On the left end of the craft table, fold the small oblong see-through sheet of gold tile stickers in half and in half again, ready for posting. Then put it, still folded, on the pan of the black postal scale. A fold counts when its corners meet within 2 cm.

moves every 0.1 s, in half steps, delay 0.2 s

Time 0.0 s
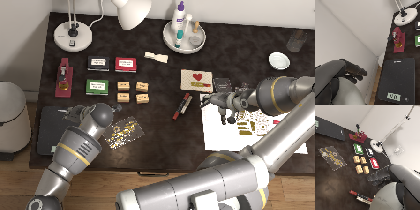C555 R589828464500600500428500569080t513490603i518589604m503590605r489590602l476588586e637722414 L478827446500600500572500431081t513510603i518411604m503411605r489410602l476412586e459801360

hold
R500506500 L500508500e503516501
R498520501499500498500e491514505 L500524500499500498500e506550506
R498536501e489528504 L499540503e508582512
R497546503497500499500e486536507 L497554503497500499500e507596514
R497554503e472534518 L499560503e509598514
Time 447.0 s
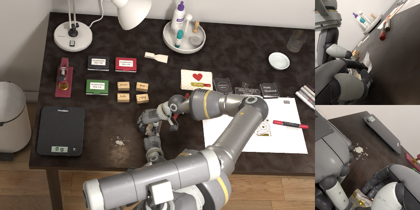C555 R539897486499600500400499503023t513522605i518558605m503557605r489558602l477560592e620810458 L544903470491593535500535406000t527435580i525406601m505467554r492468550l482468546e493868376

R503482497502512525500t500501500i500498500m500499500r500499500
R506484498502512525500
R506488498502512525500 Li500505502
R506490500504512522500i500499500r500499500l500499500
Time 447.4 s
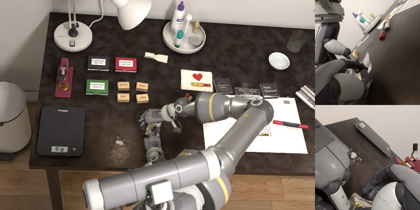C555 R539894485484599502402484510022t513522605i518557605m503556605r489557602l477559592e625809454 L545903470491593535500535406000t527435580i524406601m505467554r492468550l482468546e493868376

R508494499503510520500
R504496499502506518500
hold
Li499505502
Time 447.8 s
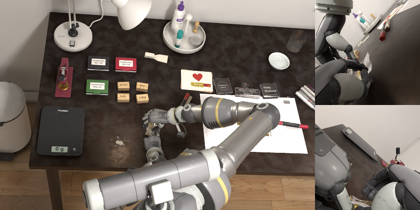C555 R540892485469595506407469518021t513522605i518556605m503556605r489556602l477558592e629810450 L545902470491593535500535406000t527435580i524407601m505467554r492468550l482468546e493868376

R500500500
Li499506502
Li500506502
Rt500503500i500497500m500497500r500498500l500497500
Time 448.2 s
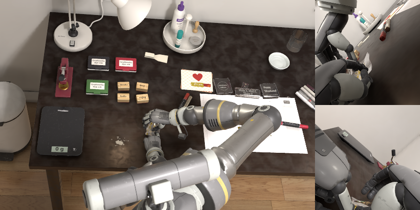C555 R540891485467594506408466518021t513522605i518556605m503556605r489556602l477558592e629810450 L545902470491593535500535406000t527435580i524407602m505467554r492468550l482468546e493868376

R502502499t500504499m500499500
Rt500501500i500499500r500499500l500499500
R503502501501500502500t500503500i500497500m500497500r500496500l500497500
R503504501501500504500t500503500i500495500m500495500r500495500l500494500
R502504499502500506500t500504500i500494500m500495500r500495500
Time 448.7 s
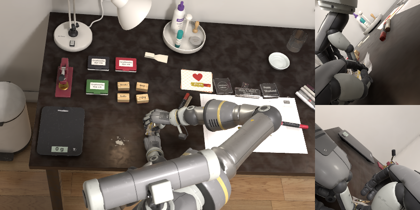C555 R541892485466594507408466518016t513525604i518553605m503554605r489554602l477555592e630810450 L545902471491593535500535406000t527435580i524407602m505467554r492468550l482468546e493868376

R500502500t499504500m500495500r500496500 Li500506502
Ri500499500m500499500l500498500
Rt500504499i500497499m500499500r500495500l500496500
Rt501509497i500494498m500497499r500493500l500494500
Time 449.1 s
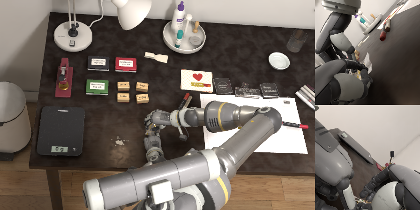C555 R541892485464593507409463517005t512530604i518548606m503548605r489548602l477549592e630811449 L545902471491593535500535406000t527435580i524407602m505467554r492468550l482468546e493868376

Rt501509497i500493498 Li499507502
hold
Rl501498500
Rm500498499
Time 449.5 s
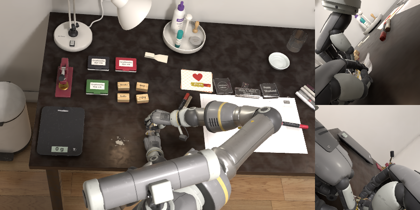C555 R541892485464593507409463517000t513533603i518545605m503546605r489542603l476544592e630811449 L545902471491593535500535406000t527435580i524408602m505467554r492468550l482468546e493868376

Rt501507497i499495498
hold
hold
R500502500
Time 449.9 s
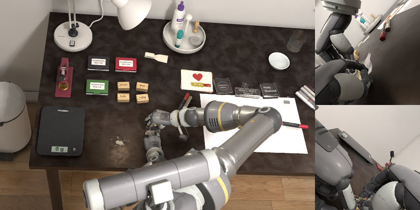C555 R541892485464593507409463517000t513533603i518545605m503546604r489542603l477543592e630811449 L545902471491593535500535406000t527435580i524408602m505467554r492468550l482468546e493868376

R500506500 Li500505502
R499508503
R498508501
R498508501t501508498
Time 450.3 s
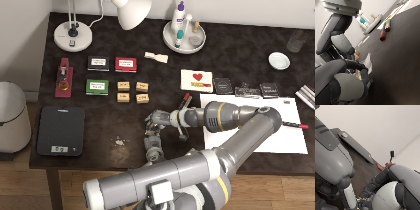C555 R540893485464593507409463517000t513533603i517545605m503546604r489542603l477542592e630812450 L545902470491593535500535406000t527435580i524408602m505467554r492468550l482468546e493868376

R498508501e491496512
hold
R500504500
Rr500499499 Li500505502
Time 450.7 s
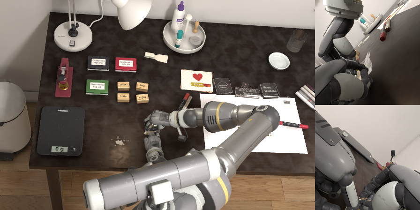C555 R540894485464593507409463517000t513533604i517545605m503546604r489542603l477542592e628811451 L545902470491593535500535406000t527435580i524408602m505467554r492468550l482468546e493867376

Ri500494498
hold
R499504503499500496500
R496508501497498492500
R496510501498494488500r501498500
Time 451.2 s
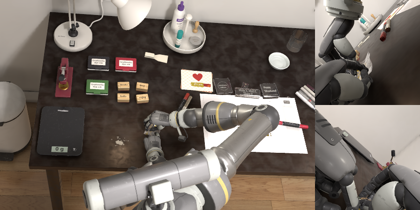C555 R540894485465593507408464517000t513534604i518545605m503546604r489542602l477542592e628811451 L545902470491593535500535406000t527435580i524408602m505467554r492468550l482468546e493867376

R496508501497494484500
R497508499496498482500
R497508499496500482500r500499500l500499500 Li500505501
R496508499497500484500
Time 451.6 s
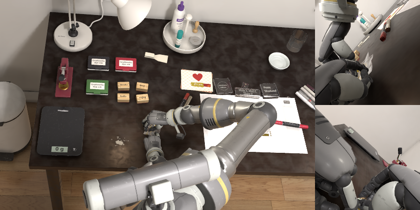C555 R539895485476597504404476515000t513533604i518545605m503546604r490542603l477542592e626810454 L545902470491593535500535406000t527435580i524408602m505467554r492468550l482468546e493867376

R496510499496500482500
R496510499495500480500
R496510499495500479500
R496512499496500476500
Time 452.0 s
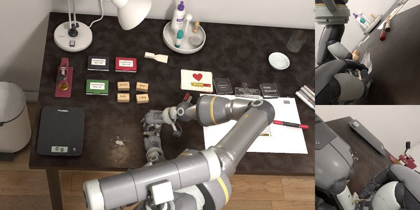C555 R539896485489599502402488515001t512532604i518544605m503546604r489542603l477542592e624810455 L545902470491593535500535406000t527435580i524408602m505467554r492468550l482468546e493867376

R496514499499502473500
R497514499499502479500 Li500504502
hold
hold
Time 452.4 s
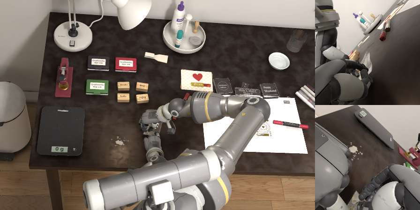C555 R538897485503600502401503516001t512530605i518543604m503545604r489542603l477542592e620810458 L545902470491593535500535406000t527435580i524408602m505467554r492468550l482468546e493867376

hold
R506510498499500496500l500501500
R508510499498500494500t501507498i499500500m500501501r500502500l499504500
R508508499495498493500t501501499i500505500m500504501r500507500l499507500
R510508499494496489500t501499500i500505501l499510500 Li500504501
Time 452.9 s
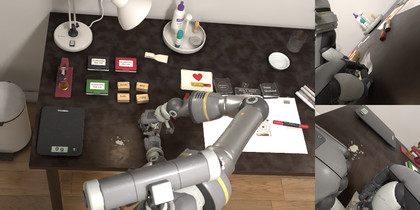C555 R538897485504600502401504516001t512530605i518543604m503545604r489542603l477542592e620810458 L545902470491593535500535406000t527435580i524408602m505467554r492468550l482468546e493867376

R508508499494498489500t501495500i500508500m500507501r500510500l500506500
R506506500494500489500t500497501i500506501m500504502r500507499l501504500
R504506501494500489500t500495500i500508500m501506501r500508499l501504500 L498506501
R503506501497500491500t500498500i500506501m501505502r500503500
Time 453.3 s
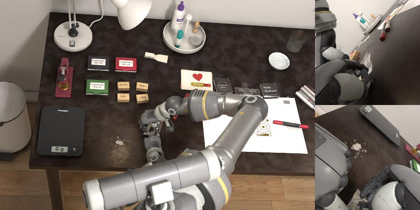C555 R539897485510599498402511514009t513528604i517549605m503550604r489550602l476551592e619810459 L545902470491593535500535406000t527435580i524408602m505467554r492468550l482468546e493868376

R502506499497502492500i500506501r500500501
R502506499498500494500m500504502
R502506499499500496500m500504502r500498500
hold
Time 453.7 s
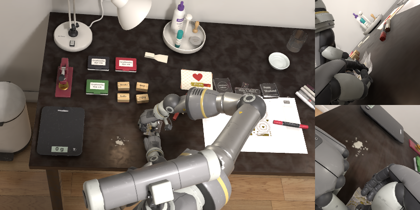C555 R540897485516599496402516514014t513525604i517553605m504552604r489554602l477555592e617810460 L545902470491593535500535406000t527435580i525408602m505467554r492468550l482468546e493867376

R502506499499500498500t500504499i500501500m500502501r500497500l500497500
Rt501509498i500498500m500499500r500496500l500496500
Rt501511497i500496499
Li499503501
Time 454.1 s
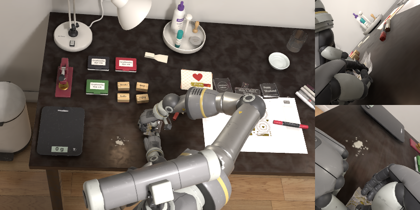C555 R540896485517599496402517514011t513529604i517553605m504552604r489552603l477552592e617810460 L545902470491593535500535406000t527435580i525408602m505467554r492468550l482468546e493867376

Rt500503499r500497499l500499500
Rt500499500i500500501
Rt500498501i500501501
R504502499t500497501i500502501r500499500
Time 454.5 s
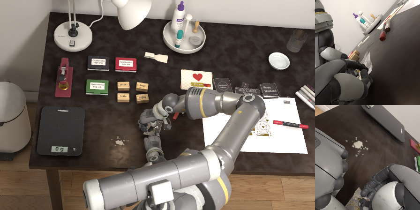C555 R539897485517599496402517514004t513533603i517550604m504551604r489551603l477550592e617810460 L545902470491593535500535406000t527435580i524408602m505467554r492468550l482468546e493867376

R506498498t499495501m500501501r500501500l500503500
R506492500500500500500t499490502i500506501m500505501r500506500l500508500
R505486502501500502500t500494501i500502500m500501500r500503499l500504500
R504480505500500506500t500494501i500504500m500503500r500505500l500505500
R501478510502500512500t500496500i500504500m500504500r500504500l500504500 Li499504502
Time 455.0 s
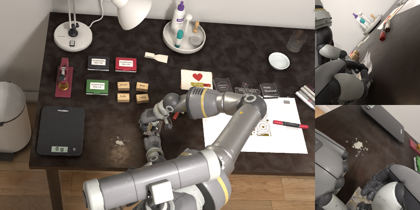C555 R540894485516599496402517514016t512525604i517554605m504555605r489554602l477556592e619810459 L545902470491593535500535406000t527435580i524408602m505467554r492468550l482468546e493868376

R502478518503500514500
R504478524505500513500m500501500
R506480528505500513500t500499500
R508486529502500512500
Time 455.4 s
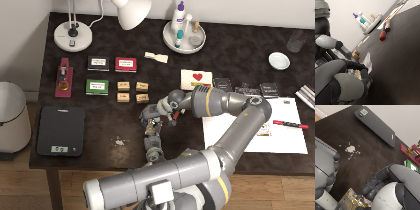C555 R541889489507600499401507514023t512522604i517558605m504558605r489558602l477560592e623809456 L545902470491593535500535406000t527435580i524407602m505467554r492468550l482468546e493867376

R507492527501500508500
R504496522
R502498512 Li500504501
hold
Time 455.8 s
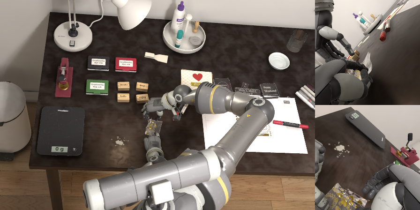C555 R542887495501600500401501514023t512521604i517558605m504557605r489558602l477560592e623808456 L545902470491593535500535406000t527435580i524407602m505467554r492468550l482468546e493867376

hold
hold
R498502501499502504500t500499500m500501500r500501500l500501500 L498500501i500505502
R497504499501504508500t500498500i500501500m500502500 L498494501
R499508498502504512500i500502500r500502500l500502500 L499490504499502498500
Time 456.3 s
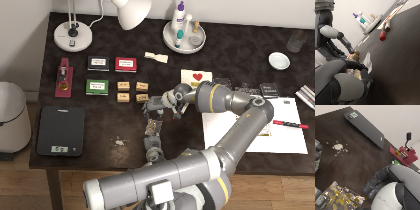C555 R542887495500600500401500514024t512521604i517558605m504557605r489558602l477560592e623808455 L544902470491593535500535406000t527435580i524407602m505467554r492468550l482468546e493867376

R499510498503504516500 L501490508499504496500
R502510499503504520500 L500492513500504494500i500499499
R502510499504504522500 L502494518499506492500i500497499
R503512497503502520500 L502500518500506494500i500496499
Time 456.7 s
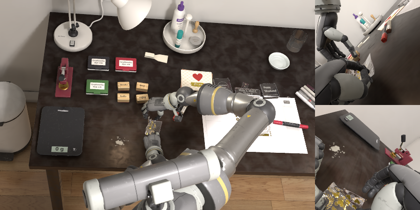C555 R541888495487599502402487518027t512520604i517560605m504559605r489560602l477562592e625808454 L544900472495594535499535406000t527435580i524412603m505467554r492468550l482468546e492867377

R504512499504500518500 L500506517501504496500
R503510501503500516500 L500510511
R503506501503500514500 L501512504
R500504500501500510500 L500512500
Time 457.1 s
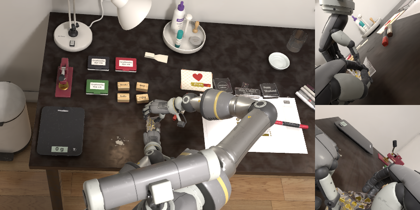C555 R542891495474596505405473518027t512520604i517560605m504559605r489560602l477562592e626809453 L545901476499594534497534406000t527435580i524408602m505467554r492468550l482468546e493865378

R501502502502502506500 L500510500
R501500502501500504500 L500508500
hold
R500502500
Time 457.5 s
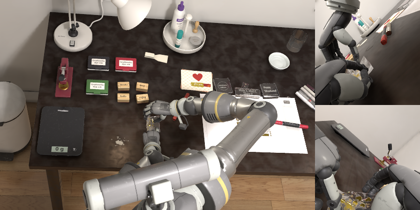C555 R542891495469595507407468518027t512520604i517560605m504559605r489560602l477562592e626809453 L545903476499594535497535406000t527435580i524406602m505467554r492468550l482468546e493866378

Li500503501
hold
R500500500500498500500 Li500504501
R496500501500488500500
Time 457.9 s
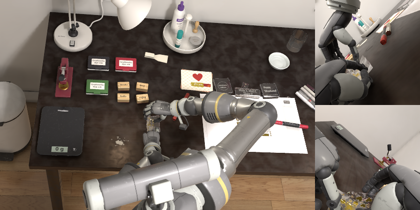C555 R542891495468595506407468518027t512520604i517560605m504559605r489560602l477562592e626809453 L545903476499594535497535406000t527435580i524406601m505467554r492468550l482468546e493866378

R495500504500476500500 Li500505501
R493500511500472500500
R495500515500474500500
R495502515500474500500 Li500505502
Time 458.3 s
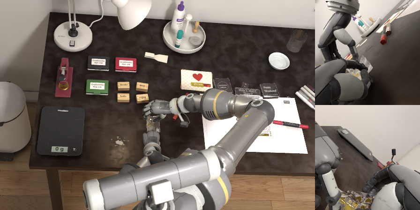C555 R541891496468595502405468504027t512520604i517560605m504559605r489560602l477562592e623810456 L545903476499594535498535406000t527435580i524406601m505467554r492468550l482468546e493866378

R494500513499478498500 Li500505502
R496500508499488498500
R499500503500496500500 Li500506502
hold
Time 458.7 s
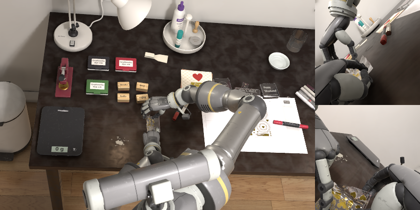C555 R540891498469595497406468490027t512520604i517560605m504559605r489560602l477562592e618810460 L545903476499594535498535406000t527435580i524407601m505467554r492468550l482468546e493866378

hold
R500500500t500502500i500498500m500499500r501497500l500499500 Li500506503
R501498497t501503500m499500500r501495500l500496500
R503498497499500503500t501507499i500496499m500499500r500494500l500494500
R503498497499500504500t500502500i500497500m500498500r500498500l500499500
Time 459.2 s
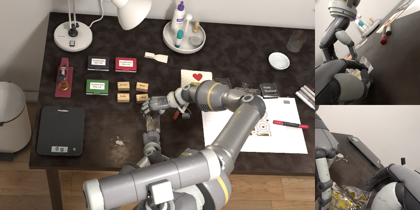C555 R540891498468595497406468489024t513522604i517558605m503559605r490557602l477560592e618810460 L545903476499593535498535407000t527435580i524407602m505467554r492468550l482468546e493866378

R504500499499500504500t500504500i500496500m500496500r500496500l500498500
R502500499499500504500i500496500m500496500r500494500l500495500
R503502501499500504500t500503500i500495500m500496500
R503502501499500504500t500504500i500496500m500496500r500494500l500494500
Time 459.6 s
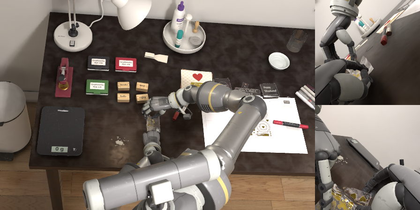C555 R540891497465594496407465489016t513526604i517554605m503556605r490552603l477556592e618810459 L545903476499593536498536407000t527435580i524408602m505467554r492468550l482468546e493866378

R503502501499500504500i500496500m500496500r500494500l500494500 Li500506501
R503502501499500504500t500504500i500495500m500495500r500494500l500494500
Rt500504500i500495500m500495500r500494499l500494499
Rt500504500i500495500m500495500r500494499l500494499
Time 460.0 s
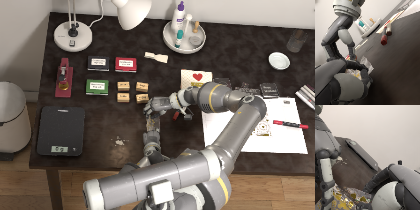C555 R541891497462592496408462490007t513530604i517549605m503551605r489545603l477548592e618811459 L545903476499593536498535407000t527435580i524408602m505467554r492468550l482468546e493866378

Rt500504500i500495500m500495500r500495500l500494500
Rt500504500i500495499m500495500l500495500
Rt500505500i500494499m500495500
Rt500506500i500494499m500494500 Li500506502
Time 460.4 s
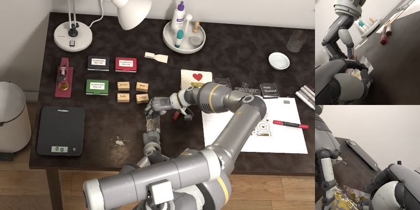C555 R541891497462592496408461490000t513533605i518544606m503545605r489539602l477541592e618811459 L545903476499594535498535407000t527435580i524408601m505467554r492468550l482468546e493866378

Rt500508499m500494499
Rt500507498i499496499m500497499
Rt501513496i499494498m501496498 Li499506503
R500502500500504500500t501519494i499490496m501494497
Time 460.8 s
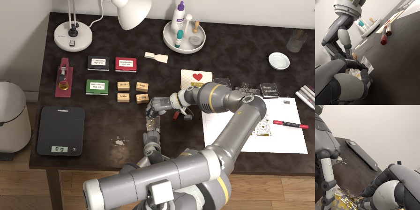C555 R541891497462592496408461490000t513533606i518543606m503542607r489538602l477540592e618811459 L545903476499594535498535407000t527435580i524408601m505467554r492468550l482468546e493866378

R505502502500512500500i499490496
R508500504500520500500 Li500505502
R510500505500526500500
R510500505500532500500
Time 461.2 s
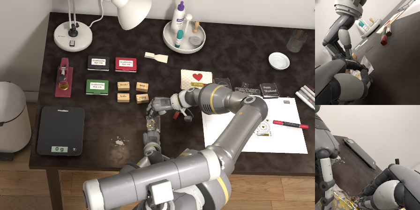C555 R542891498461592500408461500000t512535606i518544606m503542607r489538602l477540592e620810458 L545902476500593536497536407000t527435580i524408602m505467554r492468550l482468546e493866378

R510500505500534500500
R512502504500534500500 Li500505501
R512502504501532502500
R511500502500526500500 L497504499
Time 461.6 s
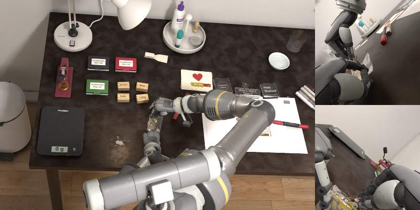C555 R544891499463592510411461523000t512535606i518544606m503542607r489538602l477540592e626809453 L545903476500593536497536407000t527435580i525408602m505467554r492468550l482468546e493866378

L499496498
R500500500 L498488501
L498484501i499503501e490490508
R499500498 L500484500i499499500
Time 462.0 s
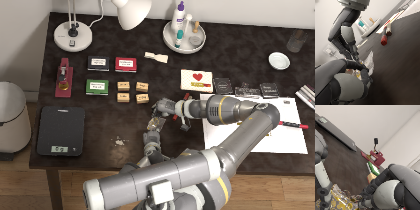C555 R546891499464592513413462531000t513535606i518544606m503542607r489538602l477540592e628809451 L545901476499594535498535406000t527435580i524411603m505467554r492468550l482468546e493866378

R498500494 L500488500i500496499
R495502491 L502492499
R491502486 L500496500
R489500481
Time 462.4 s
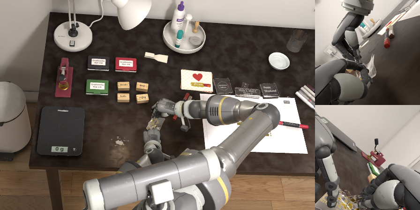C555 R545891498464592513413461531000t513535606i518544606m503542607r489538602l477540592e628809451 L545899476499594535497535406000t527435580i524409603m505467554r492468550l482468546e492864379

R491500480
R491502482
R491502486
R495500491
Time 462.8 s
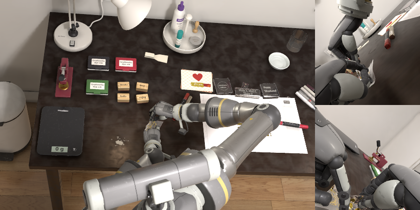C555 R543891494464592513413461531000t513535606i518544606m503542607r489538602l477540592e629809451 L545898476499594535497535406000t527435580i524408602m505467554r492468550l482468546e492864379

R498500494
hold
hold
L500508500
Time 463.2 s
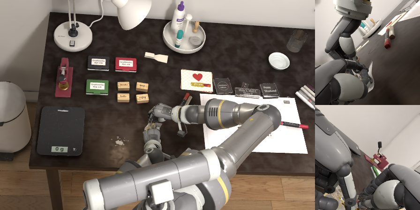C555 R542891493464592513413461530000t513535606i518544606m503542607r489538602l477540592e629810450 L545898476499594535497535406000t527435580i524408602m505467554r492468550l482468546e492864379

L498516501
L500518500
L499514498
L500512500
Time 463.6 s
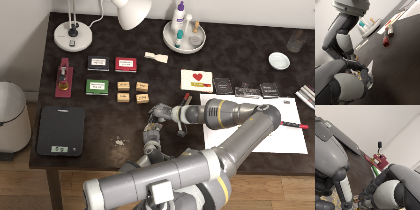C555 R542891493464592513413461530000t513535606i518544606m503542607r489538602l477540592e629810450 L545901476499594534498534406000t527435580i524408602m505467554r492468550l482468546e492865378

L500512500
R500504500
R500506500 Li500501500
R501508502501500502500
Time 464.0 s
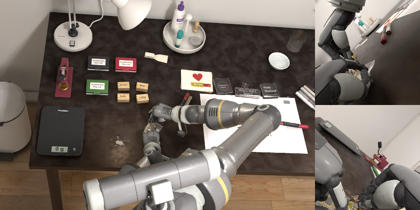C555 R542891493464592513413461531000t512535606i518544606m503542607r489538602l477540592e629810451 L545903476499594535497535406000t527435580i524406602m505467554r492468550l482468546e493865378

R501510502501502504500 Li500502501
R500510500
R500510500e494498508 Li500503501
R500510500e493496509
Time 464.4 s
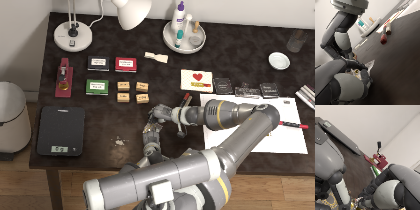C555 R542892493462591514414459531000t512535606i518544606m503542607r489538602l477540592e628810451 L545903475499594535497535406000t527435580i524406601m505467554r492468550l482468546e493865378

R500510500e494500506 Li500503501
Re497502503 Li500504501
hold
hold
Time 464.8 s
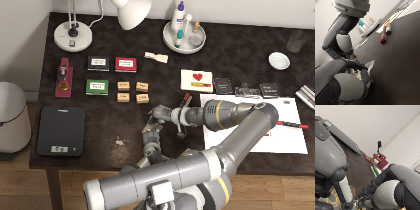C555 R542894493462591514414460531000t512535606i518544606m503542607r489538602l477540592e627810452 L545903475499594535498535406000t527435580i524406601m505467554r492468550l482468546e493866378

Li500505502
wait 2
Li500505502
Re498496505
Li500505502
hold
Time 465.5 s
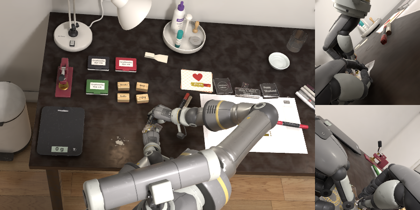C555 R542894493462591514414460531000t512535606i518544606m503542607r489538602l477540592e627809452 L545903476499594535498535406000t527435580i524407602m505467554r492468550l482468546e493865378

Re499500503 Li500505502
Re499500503
Re499500503
Re499500503
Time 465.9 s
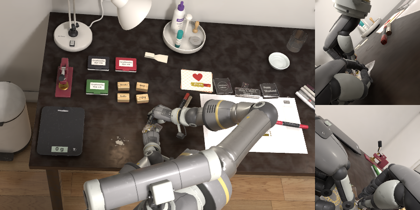C555 R542894493462592514414460531000t512535606i518544606m503542607r489538602l477540592e627809453 L545903476499594535498535406000t527435580i524407602m505467554r492468550l482468546e493865377

Re492490507 Le501502502
hold
R500502500
Li501505502
